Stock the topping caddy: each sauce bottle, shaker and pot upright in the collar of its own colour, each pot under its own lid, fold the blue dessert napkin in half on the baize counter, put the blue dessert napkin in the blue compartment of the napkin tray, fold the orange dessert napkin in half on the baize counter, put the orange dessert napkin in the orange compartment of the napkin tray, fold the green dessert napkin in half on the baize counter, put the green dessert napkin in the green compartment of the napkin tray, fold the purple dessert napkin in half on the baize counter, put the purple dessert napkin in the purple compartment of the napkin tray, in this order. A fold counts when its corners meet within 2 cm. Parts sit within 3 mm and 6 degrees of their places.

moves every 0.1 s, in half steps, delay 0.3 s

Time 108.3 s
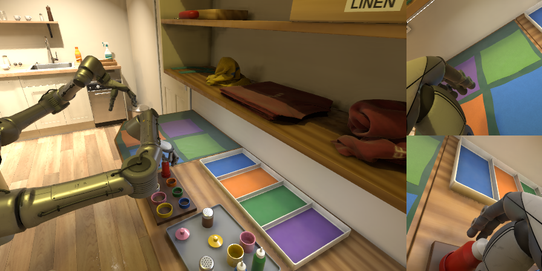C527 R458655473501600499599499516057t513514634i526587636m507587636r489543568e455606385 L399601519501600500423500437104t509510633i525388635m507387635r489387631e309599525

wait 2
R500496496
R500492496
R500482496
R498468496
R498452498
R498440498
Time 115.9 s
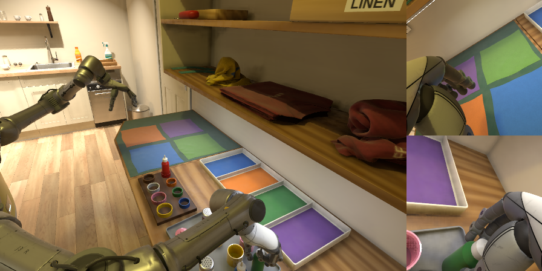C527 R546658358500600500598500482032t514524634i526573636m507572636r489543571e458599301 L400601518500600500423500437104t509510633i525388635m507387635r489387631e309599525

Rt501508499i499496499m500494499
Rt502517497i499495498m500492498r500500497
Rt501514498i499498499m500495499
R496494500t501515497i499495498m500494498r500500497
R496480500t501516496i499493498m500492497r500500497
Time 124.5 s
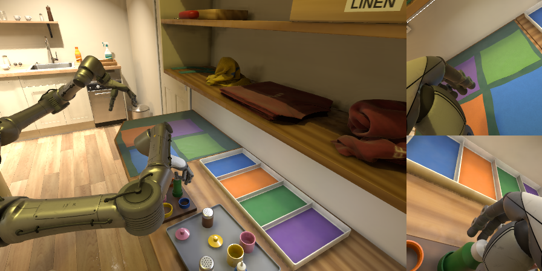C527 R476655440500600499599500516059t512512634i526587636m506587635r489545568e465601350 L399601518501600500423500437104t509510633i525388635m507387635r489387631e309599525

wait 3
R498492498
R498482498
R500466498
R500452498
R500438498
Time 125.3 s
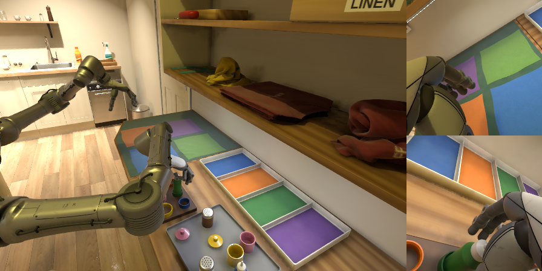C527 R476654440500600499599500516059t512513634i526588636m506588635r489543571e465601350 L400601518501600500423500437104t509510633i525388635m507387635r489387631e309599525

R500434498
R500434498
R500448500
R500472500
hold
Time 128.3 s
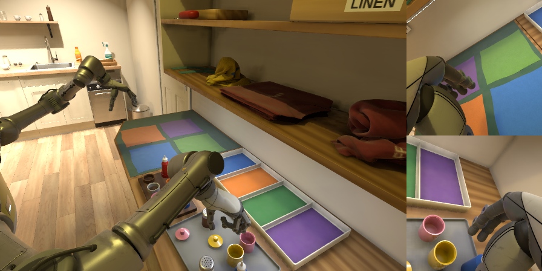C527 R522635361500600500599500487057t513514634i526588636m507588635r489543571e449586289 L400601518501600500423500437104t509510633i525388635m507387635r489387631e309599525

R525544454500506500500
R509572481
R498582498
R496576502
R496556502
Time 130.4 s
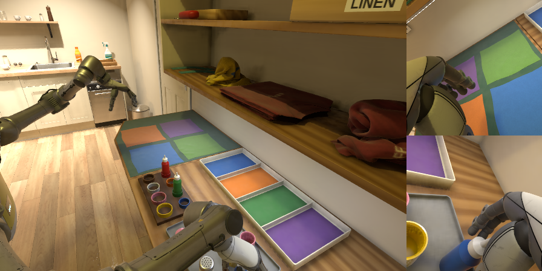C527 R531658346500600500598500481057t513514634i526588636m507587635r489543571e448592286 L400601518500600500423500437104t509510633i525388635m507387635r489387631e309599525

Rt501504500i500494500m500495500
Rt501504500i500494500m500495500
Rt501504500i500494500m500495500
Rt501504500i500494500m500495500
Rt501504500i500494500m500495500
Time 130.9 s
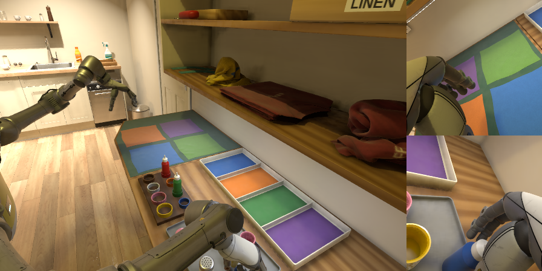C527 R531658347500600500598500481042t514520634i526579636m507579635r489543571e449592286 L400601518500600500423500437104t509510633i525388635m507387635r489387631e309599525

Rt501504500i500494500m500495500
Rt500499500i500494500m500495500
Rt500504499i499497499m499499499
Rt501514497i499495498m499496498r500500498
Rt502523494i498493497m499494497r500500497
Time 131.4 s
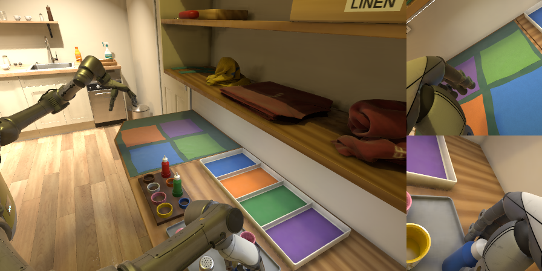C527 R531658347500600500598500481031t514524634i526571636m507573635r489543571e449592286 L400601518500600500423500437104t509510633i525388635m507387635r489387631e309599525

Rt502523494i498490497m500492497r500500497
Rt502521495i498488497m500490497r500500497
R498494500t501520495r500500497
R496478500t501520495r500500497
R496460500t501521494r500501497
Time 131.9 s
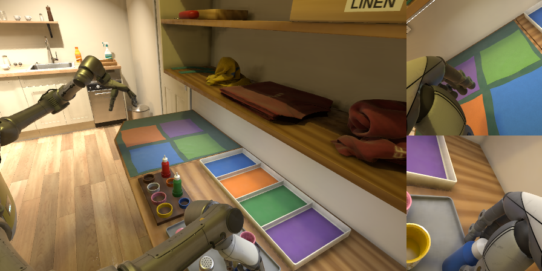C527 R531658347500600500598500481028t515527634i526570636m506572635r489543568e449592286 L400601518500600500423500437104t509510633i525388635m507387635r489387631e309599525

R494438500t501521494r500501497
R494424502t501521494r500501497
R491422509t501521494r500501497
R483432521500498500500t501521494
R471454546500494500500t501521494r500501499
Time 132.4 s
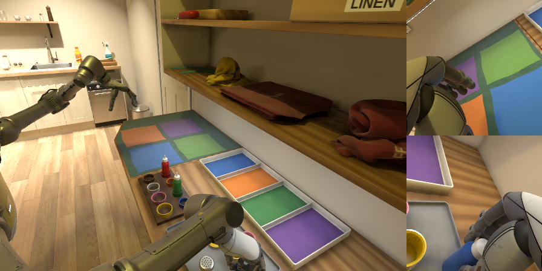C527 R531649347500600500598500481028t515527634i526570636m507572635r489544563e448589285 L400601518500600500423500437104t509510633i525388635m507387635r489387631e309599525

R460478567498490500500t501521494r500502499
R453494581498490500500t501521494
R451498585500490500500t500521494
R451500583500490500500t500521494e524504539
R451498581500488500500t500521494
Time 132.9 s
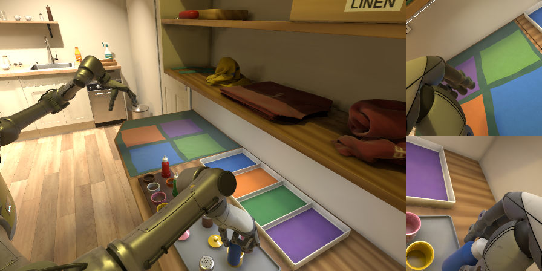C527 R524637358501600500599499486028t515527634i526570636m507572635r489546560e450588289 L400601518500600500423500437104t509510633i525388635m507387635r489387631e309599525

R451498579500488500500t500521494
R451500577500490500500t500521494
R453500577500490500500t500521494
R453500579500488502500t500520494
R449498579500488502500t500520494
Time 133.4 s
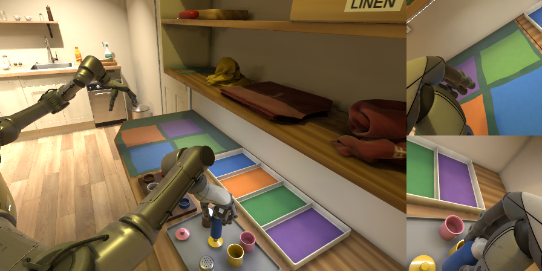C527 R512638379501600500600499496028t515527634i526570636m507572635r489547560e456589299 L400601518500600500423500437104t509510633i525388635m507387635r489387631e309599525

R447496582500490500500t500520494
R447496582500490500500t500520495
R449500581500490500500t500520495
R449498581500488500500t500520495
R451496579500490500500t499521494
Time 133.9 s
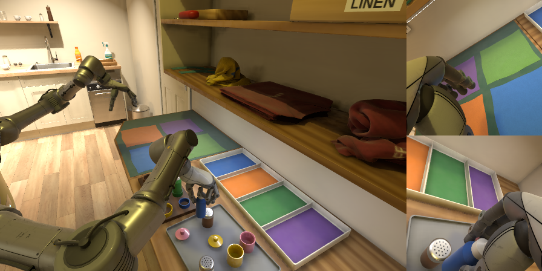C527 R500638400501600499600499505028t515527634i526570636m507572635r489547560e461591314 L400601518500600500423500437104t509510633i525388635m507387635r489387631e309599525

R453500575500490500500t499521494
R458510567502490500500t499521494
R473528542t499521494
R485542519t499521494
R494540504t499521494
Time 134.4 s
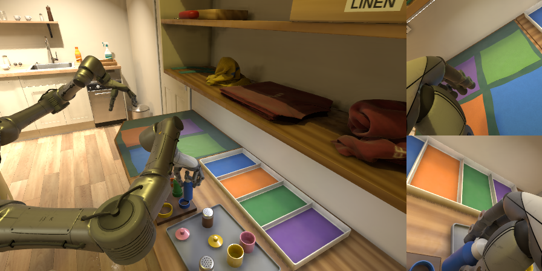C527 R487639421501600499599499514028t515526634i526569636m507571635r489547560e465593331 L400601518500600500423500437104t509510633i525388635m507387635r489387631e309599525

R498528498t499521494
R500514496t499521494
R498504498500500500500t499521494
Rt499521494
Rt499521494
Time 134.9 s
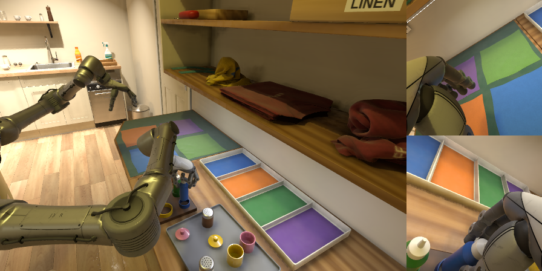C527 R484648425501600500599499516028t515526634i526570636m507571635r489547560e465598333 L400601518501600500423500437104t509510633i525388635m507387635r489387631e309599525

R500498498t499521494
Rt498521494
R500498496t498521494
R500498496t498521494
Rt498521494
Rt498521494
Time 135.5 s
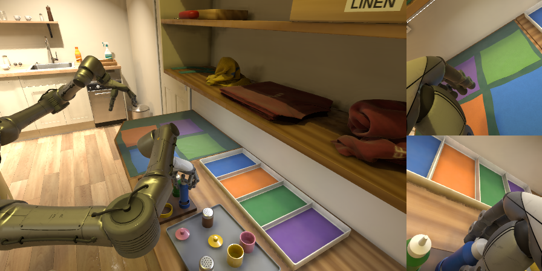C527 R485648425501600500599499516028t515526634i526570636m507571635r489547560e465598333 L400601518501600500423500437104t509510633i525388635m507387635r489387631e309599525

Rt498521494
Rt498521494
R500500498t498521494
R500502494t498521494
R499504492t498521494
R500506494t498521494
R498508498t498521494
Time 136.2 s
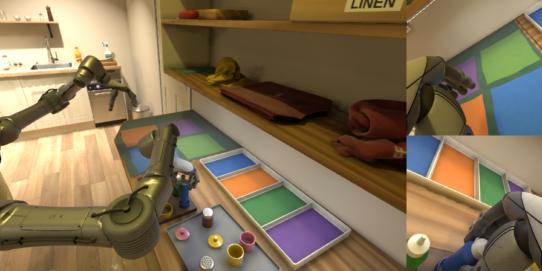C527 R485649424501600500599499516028t515526634i526570636m507571635r489547560e465598333 L400601518501600500423500437104t509510633i525388635m507387635r489387631e309599525

R498510498t497521494
R498510498t497520494
R498510498t497520494
R498508498t497520494
R498508498t497520495
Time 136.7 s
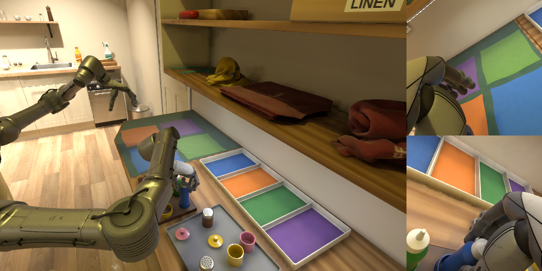C527 R485651424501600500599499516028t515526634i526569636m507571635r489547560e465599332 L400601518501600500423500437104t509510633i525388635m507387635r489387631e309599525

R500508498t497520495
R500508498t497520495
R498508498t497521494i498489496
R498508498t497521494
R500508498t497521494
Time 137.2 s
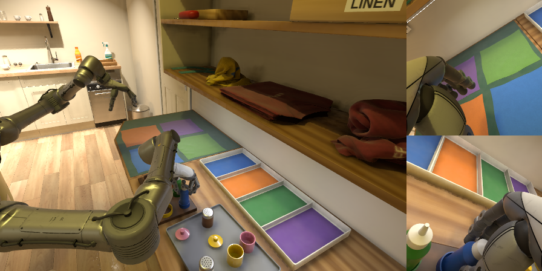C527 R485654424501600500599499516028t515526634i526569636m507571635r489547560e466600332 L400601518501600500423500437104t509510633i525388635m507387635r489387631e309599525

R498498498t497521495
R500496498t497521495m500492497
Rt497521495
Rt497521494
Rt496521494
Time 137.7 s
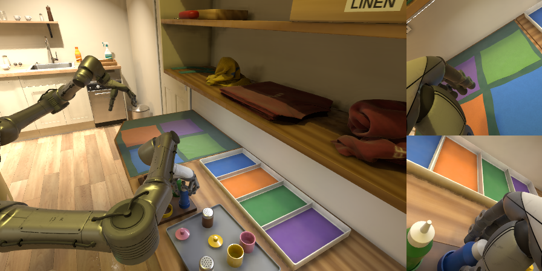C527 R485655424501600500599499516028t515526634i526569635m507571635r489547560e466601332 L399601518501600500423500437104t509510633i525388635m507387635r489387631e309599525

Rt496521494
Rt497516496i499492498m500494498
Rt499505499i500497499m500498499
Rt500499500i500501500m500501500
hold
Ri499501500m500501500
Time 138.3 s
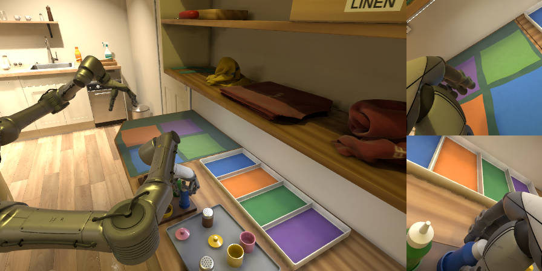C527 R485655424501600500599499516029t514525634i526569635m507571635r489547560e466601332 L400601518501600500423500437104t509510633i525388635m507387635r489387631e309599525

Rt500499500i500501500m500501500
Rt500497500i500503500m500503500
Rt499494500i500509500m500508500r500498503
Rt499491500i500512500m500511500r500497507
Rt498491500i500513500m500512500r500497507
Ri500509500m500508500r500499506
Rr500500505
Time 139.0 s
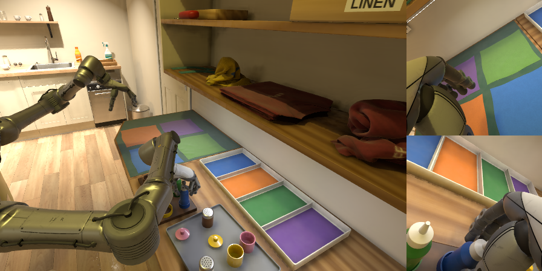C527 R485655424501600500599499516041t514520634i526577635m507578635r489546562e466601332 L400601518501600500423500437104t509510633i525388635m507387635r489387631e309599525

Rt500501500i500502500m500502500
Rt500501500r500500502
hold
hold
hold
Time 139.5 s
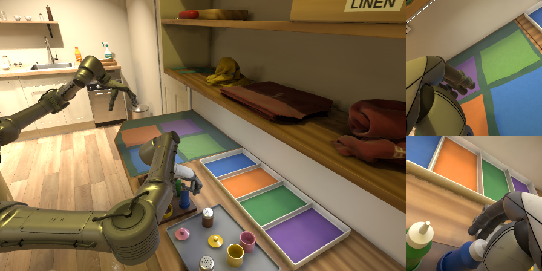C527 R485655424501600500599499516059t512513634i526588635m507589635r489544571e466601332 L400601518501600500423500437104t509510633i525388635m507387635r489387631e309599525

R498494498
R498488498
R500474498
R500460498
R500444498
R498434500
R498432500
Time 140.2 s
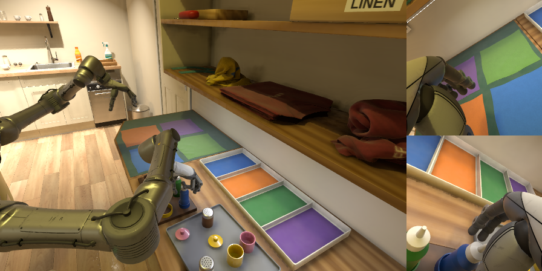C527 R485650424501600500599499516059t512513634i526588635m507589635r489544571e465598332 L400601518501600500423500437104t509510633i525388635m507387635r489387631e309599525

R498440500
R498464500
R498486500
hold
hold
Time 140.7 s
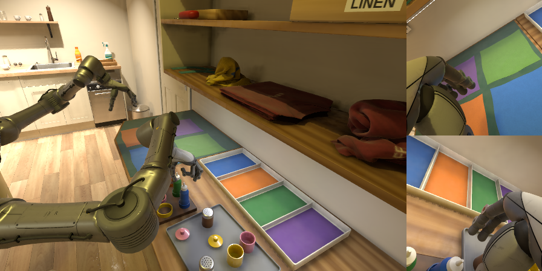C527 R485635424501600500599499516059t512513634i526588635m507589635r489544571e465591332 L399601518501600500423500437104t509510633i525388635m507387635r489387631e309599525

hold
R498498498
hold
R496498498
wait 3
R505498482500502500500
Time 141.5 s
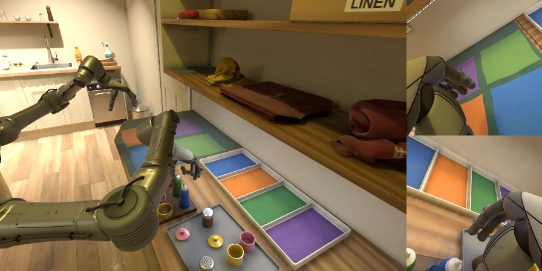C527 R485635424501600500599499516059t512513634i526588635m507589635r489544571e465591332 L400601518501600500423500437104t509510633i525388635m507387635r489387631e309599525

R512498463500504500500
R520498441500506500500
R527498426500508500500
R531496416500510500500
R532498412500510500500
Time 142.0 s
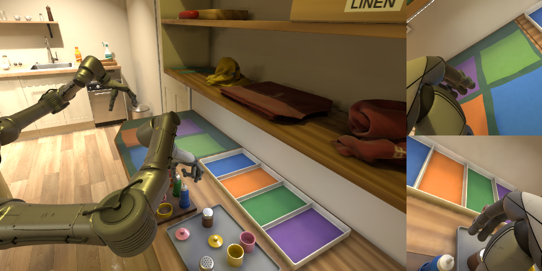C527 R488635417501600500599499514059t512513634i526588635m507589635r489544571e464591326 L400601518501600500423500437104t509510633i525388635m507387635r489387631e309599525

R536496410500510500500
R538496407498510500500
R534494406498510500500
R532496406500510500500
R534496406500512500500
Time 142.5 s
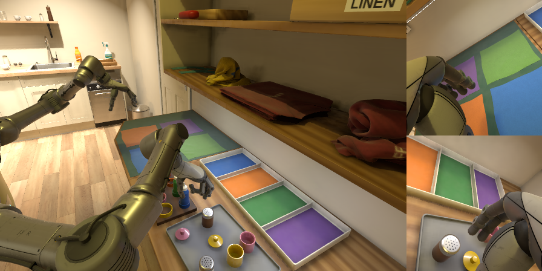C527 R497635394501600500600499505059t512513634i526588635m507589635r489544571e459589306 L400601518501600500423500437104t509510633i525388635m507387635r489387631e309599525

R534498406500512500500
R532498406500510500500
R532498406500510500500
R532496406500510500500
R532496408500512500500
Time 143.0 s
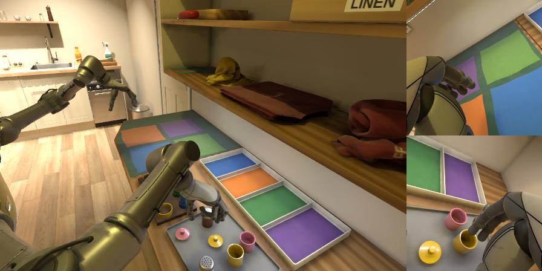C527 R507635370500600500600500495059t512513634i526588635m507589635r489544571e449585289 L400601518501600500423500437104t509510633i525388635m507387635r489387631e309599525

R532496408500512500500
R534500410500510498500
R531510418500510498500
R526524432498508500500
R515550459
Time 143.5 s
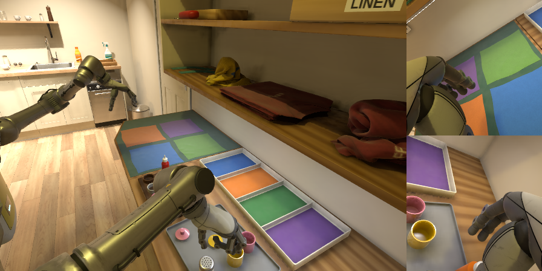C527 R516635345500600500599500486059t512513634i526588635m507589635r489544571e439581278 L400601518501600500423500437104t509510633i525388635m507387635r489387631e309599525

R505574484500502498500
R498580498
R496570500
R496550500
R496532500500500500500
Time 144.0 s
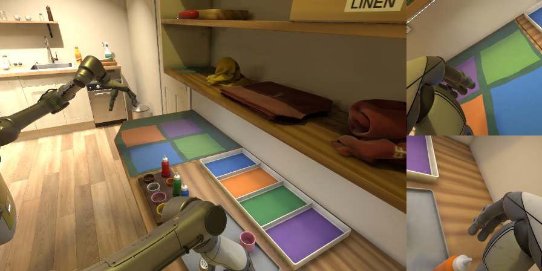C527 R520650336500600499598500482059t512513634i526588635m507589635r489544571e438583276 L400601518500600500423500437104t509510633i525388635m507387635r489387631e309599525

R494516500
R496504500
hold
hold
hold
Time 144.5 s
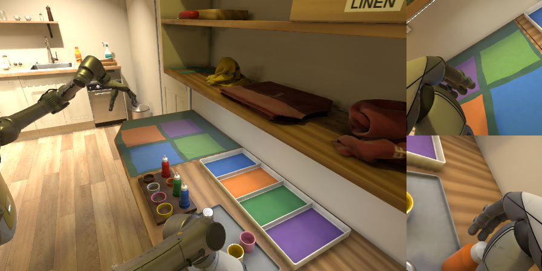C527 R520658335500600499598500482059t512513634i526588635m507589635r489544571e439585276 L400601518501600500423500437104t509510633i525388635m507387635r489387631e309599525

hold
R498496502
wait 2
R496496500
hold
Rt500502500i500498500m500498500
R494498498t501505500i500495500m500495500
R492500499
Rt501504500i500495500m500495500
R496498498t501504500i500495500m500495500
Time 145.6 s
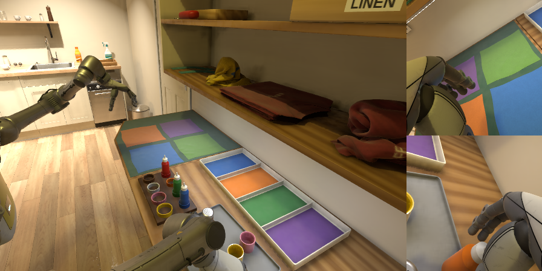C527 R520658336500600499598500482057t513514634i526587635m507588635r489544571e439585276 L400601518500600500423500437104t509510633i525388635m507387635r489387631e309599525

Ri500495500m500495500
Rt501504500i500495500m500495500
Rt501504500i500495500m500495500
Ri500495500m500495500
Rt501504500i500495500m500495500
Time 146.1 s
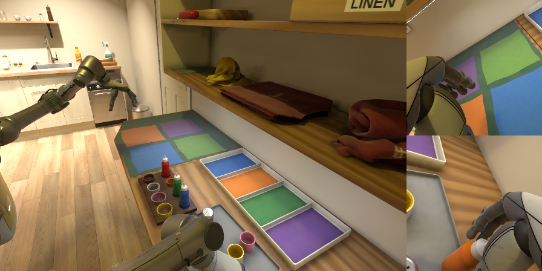C527 R519658335500600499598500482042t514520634i526579635m507580635r489544571e439584276 L400601518500600500423500437104t509510633i525388635m507387635r489387631e309599525

Rt501504500i500495500m500495500
Ri500495500m500495500
Rt500499500i500497500m500499500
Rt501508499i499496499m500497499r500500499
Rt501517496i499494498m500494497r500500497
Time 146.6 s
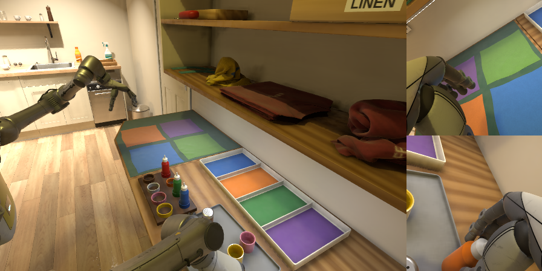C527 R519658335500600499598500482031t514525634i526572636m507573636r489544571e439584276 L400601518500600500423500437104t509510633i525388635m507387635r489387631e309599525

Rt502524494i498491497m500491496
Rt502522494i498490497m500491496r500500497
R498494500t502522494i498488497m499489496r500500497
R496478500t502522494r500500497
R496460500t502522494r500500497
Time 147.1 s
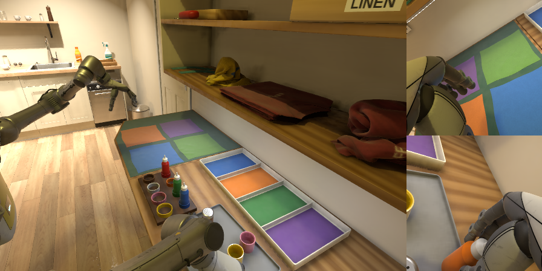C527 R519658335500600499598500482028t515527634i526571635m507572635r489544568e439584276 L400601518500600500423500437104t509510633i525388635m507387635r489387631e309599525

R496438500t502522494r500501497
R496424500t502522494r500501497
R494418504t502522494r500501497
R489424513t501522494r500501498
R476444534500496500500t501522494r500501498
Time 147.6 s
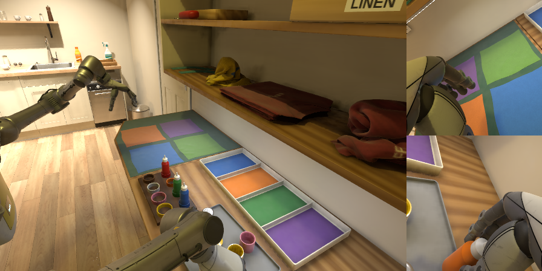C527 R519649335500600500598500482028t515526634i526570636m506571635r489544563e437581275 L400601518500600500423500437104t509510633i525388635m507387635r489387631e309599525

R461470555500492500500t501522494r500501499
R452488569500490500500t501522494
R447494578500490500500t501522494r500501500e526506524
R447494580500490500500t501522494
R445494580500490500500t501522494
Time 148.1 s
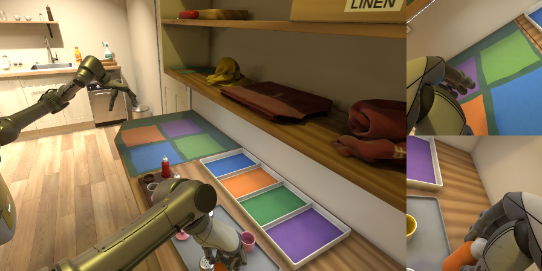C527 R513636344501600500599499485028t515526634i526570636m506571635r489546560e438580276 L400601518500600500423500437104t509510633i525388635m507387635r489387631e309599525

R445496578500490502500t501522494
R445494576500490502500t501522494m500490497
R445494578500490500500t501522494
R445496580500492500500t501522494
R445496580500492500500t501522494
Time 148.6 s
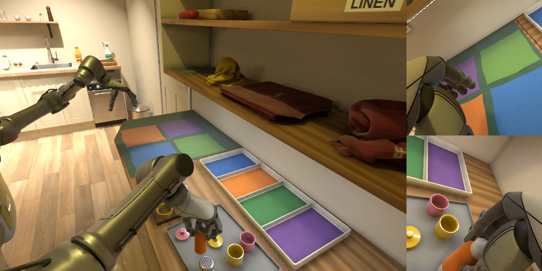C527 R500635364501600499600499494028t515526634i526570636m506571635r489547560e445583284 L400601518500600500423500437104t509510633i525388635m507387635r489387631e309599525

R445498580500490502500t500522494
R447496580500490502500t500522494e538510568
R447494580500490500500t500522494
R445496580500490500500t500522494
R443500580500490500500t500522494
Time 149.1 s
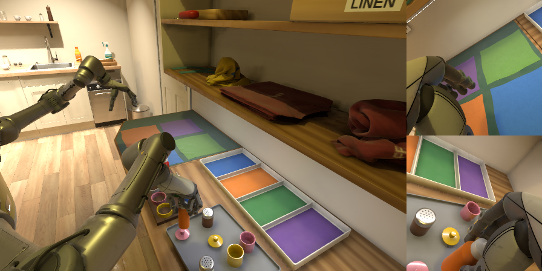C527 R486635385500600500600500502028t515526634i526570636m506571635r489547560e455587299 L400601518500600500423500437104t509510633i525388635m507387635r489387631e309599525

R445500580500490500500t500522494
R445498580500490500500t500522494
R447498578500490500500t500522494
R447498576502490500500t500522494
R447498576502490502500t500522494
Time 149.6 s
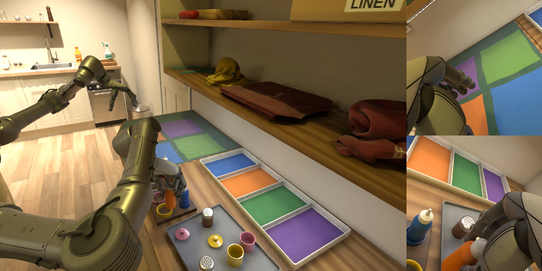C527 R472634406501600499599499511028t515526634i526570636m506571635r489547560e463589320 L400601518500600500423500437104t509510633i525388635m507387635r489387631e309599525

R449500577500490502500t500522494e502482588
R459500581500488500500t500522494e497478586
R469498584502488498500t500522494
R479500583502486500500t499522494
R489502581502486500500t499522494
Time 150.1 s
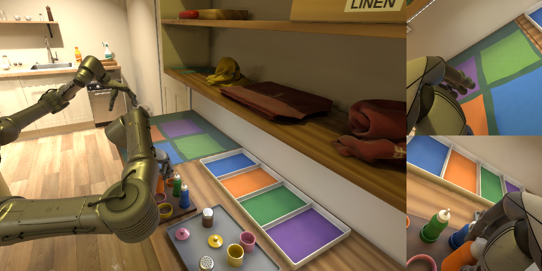C527 R459635426500600499598500520028t515526634i526570636m506571635r489547560e464587343 L400601518500600500423500437104t509510633i525388635m507387635r489387631e309599525

R513502573502488500500t499522494
R536504566502492500500t499522494
R552512555502494500500t499522494
R553522545502496500500t499522494
R538536526t499522494
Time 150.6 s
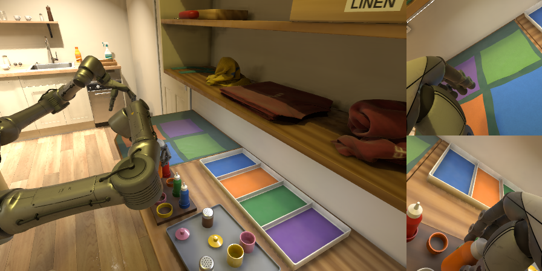C527 R457635448500600499595500531028t515526634i526570636m506571635r489547560e463589359 L399601519501600500423500437104t509510633i525388635m507387635r489387631e309599525

R518548507502498498500t499522494
R508544497t499522494
R504530496t499522494
R500514496t499522494
Rt499522494
